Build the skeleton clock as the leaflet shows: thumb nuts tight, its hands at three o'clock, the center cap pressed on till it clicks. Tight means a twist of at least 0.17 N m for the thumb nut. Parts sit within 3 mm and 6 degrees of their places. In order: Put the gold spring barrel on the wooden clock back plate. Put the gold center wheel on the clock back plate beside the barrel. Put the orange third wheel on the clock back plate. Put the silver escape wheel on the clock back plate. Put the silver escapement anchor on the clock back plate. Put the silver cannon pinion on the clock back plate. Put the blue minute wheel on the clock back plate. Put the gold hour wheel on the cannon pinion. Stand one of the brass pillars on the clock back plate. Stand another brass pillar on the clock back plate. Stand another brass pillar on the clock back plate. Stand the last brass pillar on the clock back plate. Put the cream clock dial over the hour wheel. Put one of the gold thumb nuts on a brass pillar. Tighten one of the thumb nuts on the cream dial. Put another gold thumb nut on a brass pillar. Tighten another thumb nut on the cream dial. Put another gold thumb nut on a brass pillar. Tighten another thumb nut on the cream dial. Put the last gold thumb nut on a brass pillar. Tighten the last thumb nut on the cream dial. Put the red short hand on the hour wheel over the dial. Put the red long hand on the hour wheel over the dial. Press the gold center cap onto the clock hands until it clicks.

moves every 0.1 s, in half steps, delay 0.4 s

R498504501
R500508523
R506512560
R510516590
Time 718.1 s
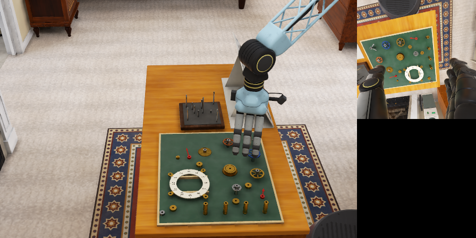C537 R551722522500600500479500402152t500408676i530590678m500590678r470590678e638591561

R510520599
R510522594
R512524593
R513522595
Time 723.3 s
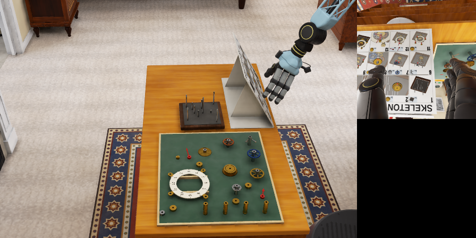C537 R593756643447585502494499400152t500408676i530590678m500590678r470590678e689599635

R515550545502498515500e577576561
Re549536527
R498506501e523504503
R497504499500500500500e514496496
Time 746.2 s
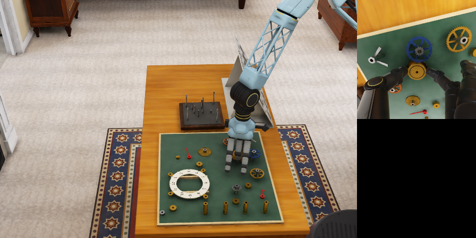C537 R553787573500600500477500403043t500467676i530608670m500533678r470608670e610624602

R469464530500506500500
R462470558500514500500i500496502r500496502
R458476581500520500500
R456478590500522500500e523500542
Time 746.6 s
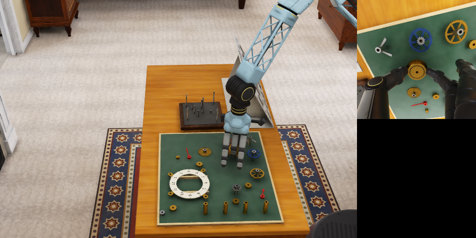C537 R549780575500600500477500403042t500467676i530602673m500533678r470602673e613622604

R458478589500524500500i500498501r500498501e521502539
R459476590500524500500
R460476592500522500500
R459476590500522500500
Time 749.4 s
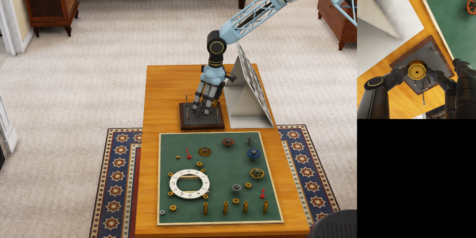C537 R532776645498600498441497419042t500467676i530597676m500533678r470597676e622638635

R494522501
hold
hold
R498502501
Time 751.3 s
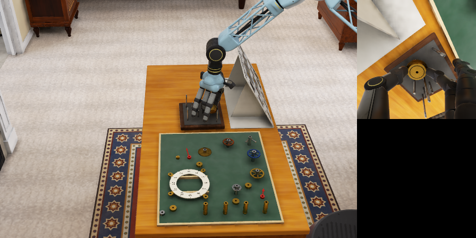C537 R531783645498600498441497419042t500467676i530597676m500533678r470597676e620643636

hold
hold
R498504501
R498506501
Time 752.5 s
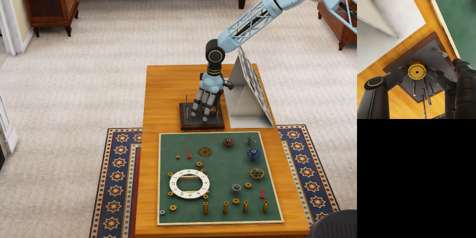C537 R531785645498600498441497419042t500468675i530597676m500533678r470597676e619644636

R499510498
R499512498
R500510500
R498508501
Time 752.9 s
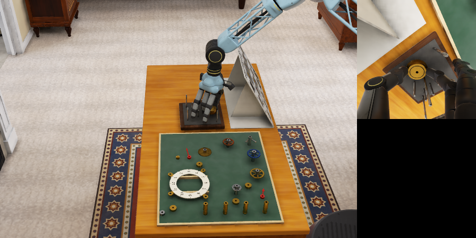C537 R531785645498600498441497419042t500467675i530597676m500533678r470597676e619644636

R499508503
R498510501
R498510501
hold
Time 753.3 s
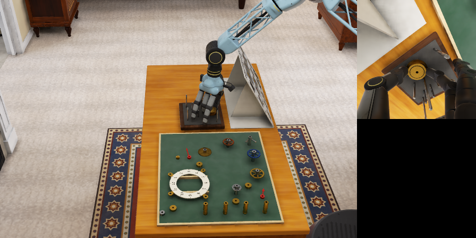C537 R531787645498600498441497419042t500467675i530597676m500533678r470597676e619644636

R497506499
hold
hold
hold
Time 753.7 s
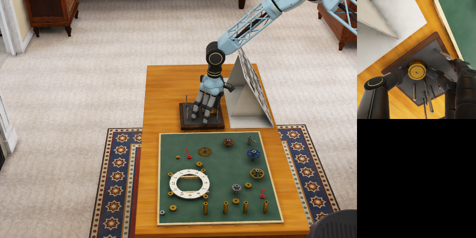C537 R531787645498600499441498419042t500468675i530597676m500533678r470597676e618645636

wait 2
R497508499t500504499m500492498
Rt500501500m500499500
Rt500499500m500501500
hold
Rt500499500m500501500
Rt500498500
Rt500493500i500502499m500505500r500502499
Rt500490501i500514492m500506500r500514492
Rt500489501i500517490r500517490
Rt500490501i500516490m500501500r500516490
Rt500492501i500514490r500514490
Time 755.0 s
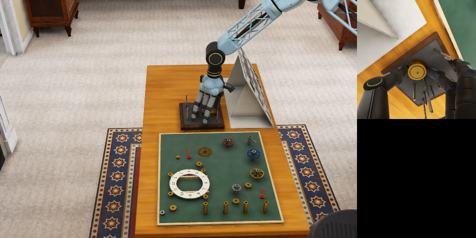C537 R531788645498600499441498419047t500466675i530597676m500536678r470597676e618645636

Rt500493501i500511491r500511491
hold
Ri500504497r500504497
Rt500497501i500505496r500505496
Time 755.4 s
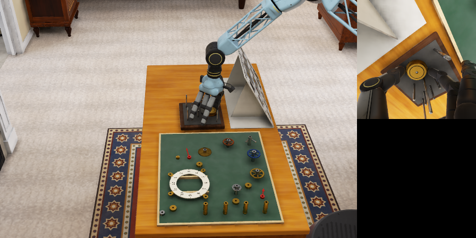C537 R531787644498600499441498419059t500458675i530617664m500540678r470617664e618645636

Ri500503497r500503497
Rt500498501
R499506503t500499500i500501499r500501499
R499492503i500504497r500504497
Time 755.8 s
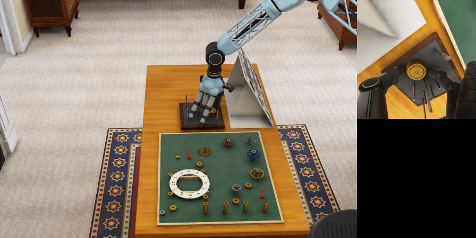C537 R531787644498600499441498419061t500456676i530624658m500540678r470624658e618645636

R499476503
R498462501t500502500i500502498r500502498
R498460501t500503500
R497462502
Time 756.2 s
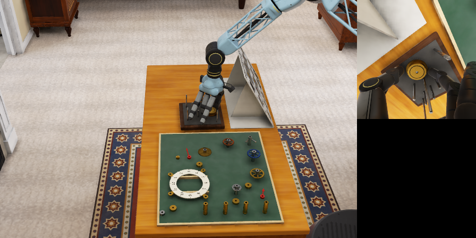C537 R531786645498600499441498419061t500455676i530624658m500540678r470624658e618644636

R496462500
R492442495501500497500
R489430490503500493500e519454481
R489446490e514464485
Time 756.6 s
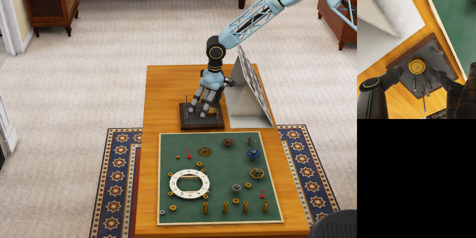C537 R531779645498600499441497419059t500457676i530625656m500540678r470625656e621639635

hold
hold
hold
hold
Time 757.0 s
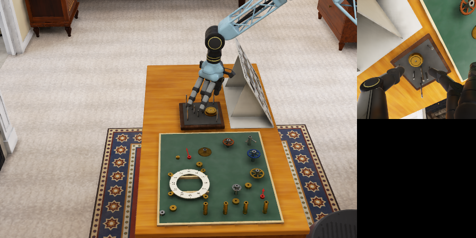C537 R530766643500600500441500419059t500458676i530625656m500540678r470625656e623634632

R495500468500492500500t500504500m500496500
R490498433500484500500t500507500m500493500
R488496409500480500500t500510500m500490500
R486496410500480500500m500494500
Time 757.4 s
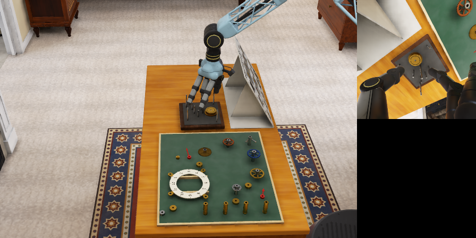C537 R530766643500600500441500419059t500458676i530625656m500540678r470625656e623634632

R485498413499478498500t500504499i500498502m500495499r500498502
R489498411499478498500t500502500i500499500m500499500r500499500
R507504412499472498500t500504500m500496500
R528510418500466500500t500503499i500500499m500497499r500500499
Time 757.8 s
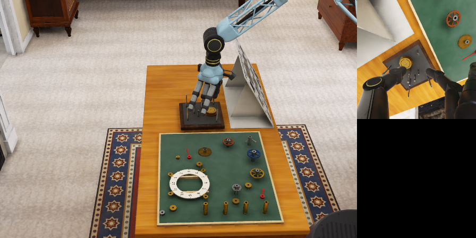C537 R528765628500600500451500413042t500466676i530625656m500531678r470625656e621630626

R542514423500462500500t500507498i500497503m500490497r500497503
R544514422498462501500t500502500i500501500m500499500r500501500e523466491
R544512422497462499500t500502500i500500501m500498500r500500501e523470491
R545510427499462498500t500499501i500502499m500503502r500502499e521470488
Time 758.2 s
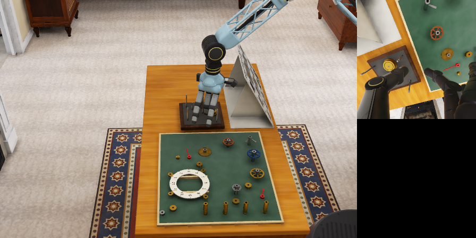C537 R530765611501600500469500405035t500469676i530624657m500528678r470623657e619627621

R546510426499462498500
R547510423500462500500
R544512422500462500500
R541512421499462498500i500502498r500502498
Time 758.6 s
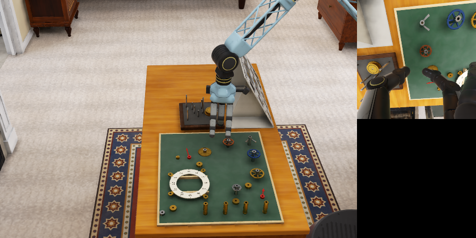C537 R540767596500600500496500400029t500472675i530624657m500525677r470624657e621623618

R540512420499462498500
R542512423499464498500
R545514424499464498500r500503497
R542516423499462498500i500503497
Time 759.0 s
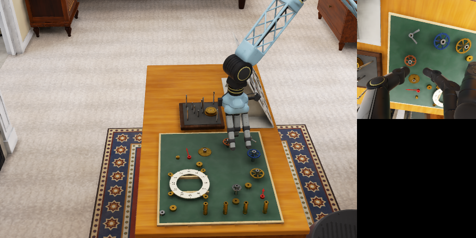C537 R550769578500600500526500403032t500471676i530623659m500526678r470623659e622619614

R542516423499462498500
R542514423497462499500e497488476
R541512424498462501500e496488474
R538514428500464500500
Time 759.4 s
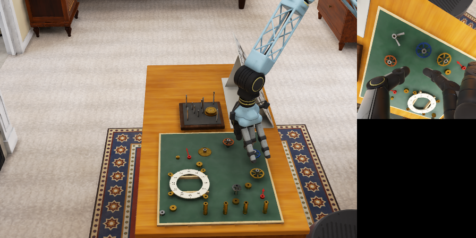C537 R558771565501600501547500412032t500471676i530623659m500526678r470623659e620617608

R525524448500474500500
R510536473499486498500
R499544494499492498500
R498542497499494498500
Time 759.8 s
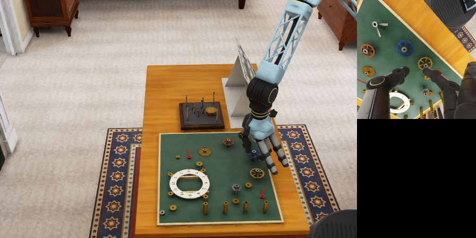C537 R567773549500600501568500427032t500471676i530622659m500526678r470623659e618616603

R498526497500496500500
R497512499
hold
hold
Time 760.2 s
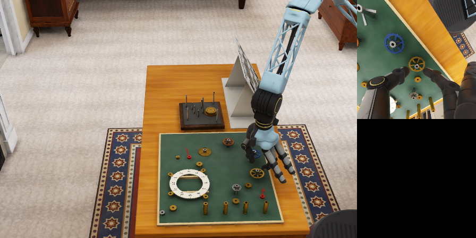C537 R569780546501600500574500433032t500471676i530622659m500526678r470623659e612621601

hold
hold
hold
hold
hold
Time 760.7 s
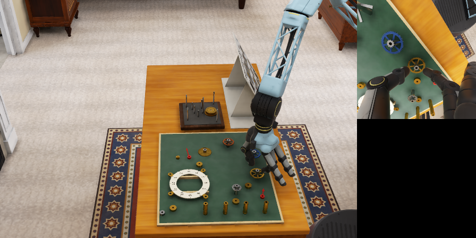C537 R569781545501600501574500433032t500471676i530622659m500526678r470623659e612622600

R498508501
R497514499
R497520499
R496522500
R498522501
R498520501
R498514501
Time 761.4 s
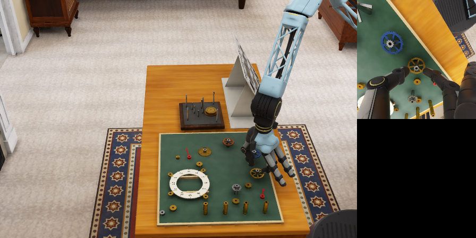C537 R569783545501600500575500433032t500471676i530622659m500526678r470623659e610623600

hold
hold
hold
hold
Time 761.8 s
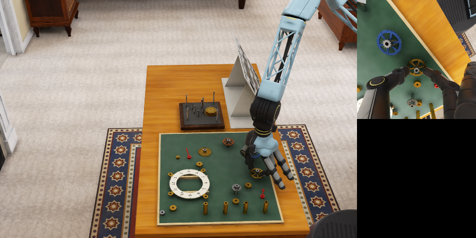C537 R569786545501600500574500433032t500471676i530622659m500526678r470623659e608625599

Rt500503500i500502498m500496500r500502498
Rt500505500m500495500
Rm500495500
Rt500505500i500503497m500495500
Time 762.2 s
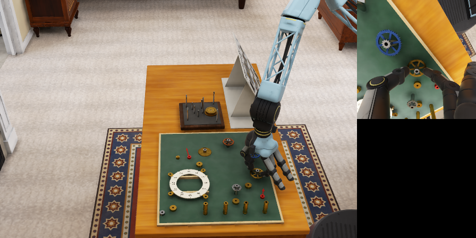C537 R569786545501600501574500433032t500471676i530622659m500526678r470622659e608625599

Rt500505500m500495500
Rt500505500m500495500
Rt500499500m500495500
Rt500499500m500495500
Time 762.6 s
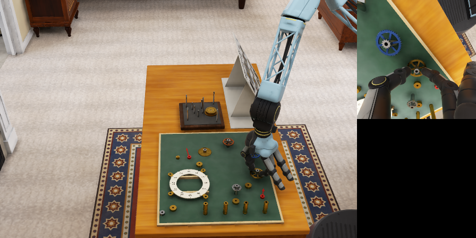C537 R569786545501600500574500433020t500477676i530621660m500520678r470621660e608625599

Rt500502500m500497499
Rt500506498i500501499m500494497r500501499
Rt500507498i500496503m500492496r500495504
Ri500493506m500493497r500492506
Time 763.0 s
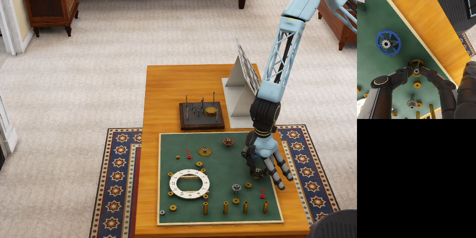C537 R569786545501600500574500433014t500478676i530621660m500516678r470621660e609625599

Ri500493505r500492506
R498502501t500503499i500496503m500496498
R498496501t500502500i500499500m500497500r500503498
R498490501m500497499r500506496
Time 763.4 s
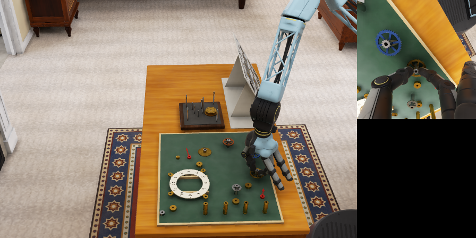C537 R569786545501600500574500433010t500481675i530615666m500514677r470614666e608625599

R498488501i500503497r500507495
R498486501i500507495
R496476500
R496464500t500503499m500495499
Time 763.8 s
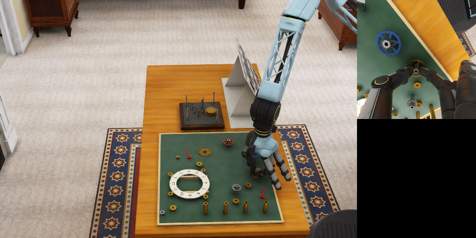C537 R569785545500600500574500433011t500481676i530609670m500515678r470611668e609624599

R494456501m500496499e535466512
R490456506r500501499
R470458535
R449460563i500502498
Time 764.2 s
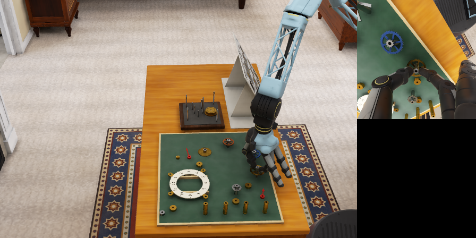C537 R568779545500600501574500433011t500481676i530614666m500515678r470615665e612621600

R438460579
R436460580m500495498
R438462575t500504499i500502498m500494498r500502498
R436466576i500502498m500493497r500501499
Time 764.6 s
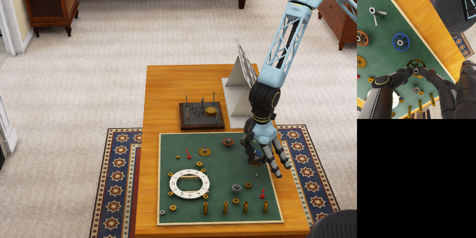C537 R562770553500600501575500433011t500481676i530614666m500515678r470613667e618618606

R441478580t500505498i500501499r500500499
R446488584500498500500t500505498i500501499m500492497r500501500e521512543
R452492587i500501499r500501500
R453490589500498500500t500505498i500501499m500492497r500500499
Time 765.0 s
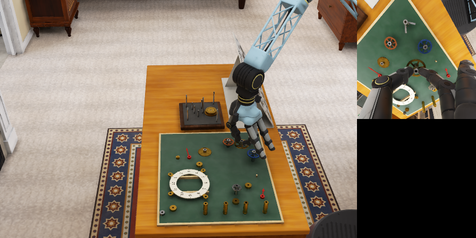C537 R551762566501600500575500433010t500481676i530610669m500514678r470610669e622619615

R454490586501498502500r500499501
R454492586501498502500
R455492585501498502500
R455492585500498500500
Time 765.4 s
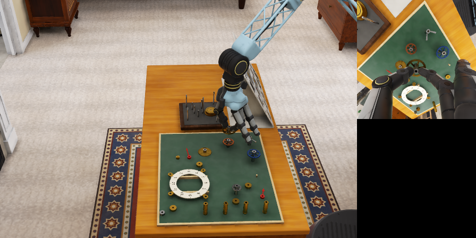C537 R541759583501600500575499434009t500481676i530605672m500514678r470609669e624624624

R453488584
R452486587502498499500e510520529
R453486589503496501500
R457490587
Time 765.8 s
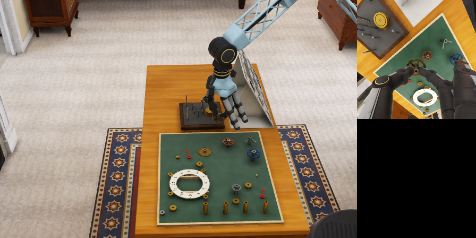C537 R532757600501600500577499436009t500481675i530603673m500514678r470607671e625629630

R469494584
R483498580
R493500581
R495502578t500503499i500506496m500494498
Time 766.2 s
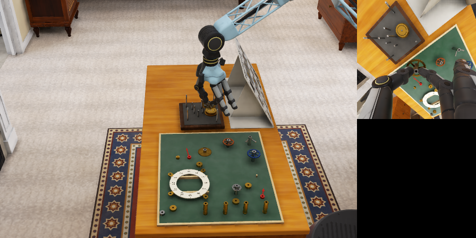C537 R522753620501600500578499437009t500481675i530603673m500514678r470607671e624636636

R495506578t500502500i500509494m500496499r500505496
R495506573i500511493r500507495
R498512550500500500500i500510493r500508494
R498520520t500503499i500508494e514504515
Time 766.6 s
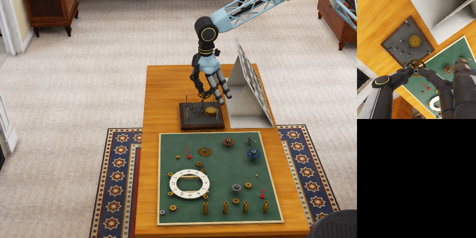C537 R521753634501600500578499437009t500481675i530603673m500514678r470607671e625640640

R498528501
R497526499i500501499r500506495
R497516499
R497508499i500498501
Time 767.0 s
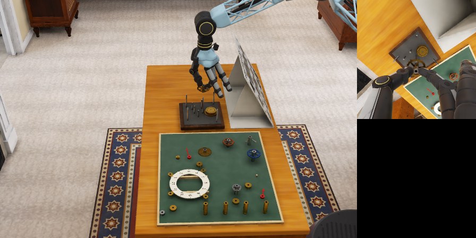C537 R521755644501600500578499437010t500481676i530613666m500515678r470610669e626644643

Ri500498502
Ri500497502
hold
R497506499i500503498
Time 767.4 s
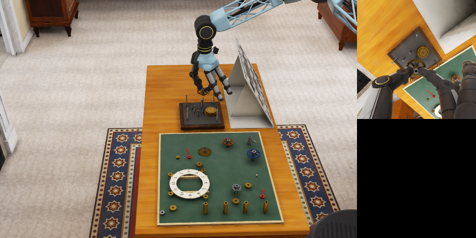C537 R521758643501600500578500437010t500481676i530613666m500515678r470611668e626646644

R497510499
R497512499
R498512501
R498510501
